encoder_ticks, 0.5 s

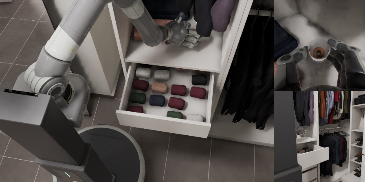R joints 37 47 -6 116 14 -46 105, 568 -480 277, 59 -60 -54, -71 -71 2, 60, tips 0 -44 176, 30 34 178, 0 39 178, -30 38 178. Torso joints 891. Camera -393 -494 1465, 44 16 -88, 19 -98 -8
2469,2580,1981,3364,2212,1527,3241,60,0,-44,176,30,34,178,0,39,178,-30,38,178,891

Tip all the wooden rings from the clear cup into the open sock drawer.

2490,2536,1903,3502,2115,1396,3128,45,0,-34,174,30,29,177,0,33,177,-30,32,177,891
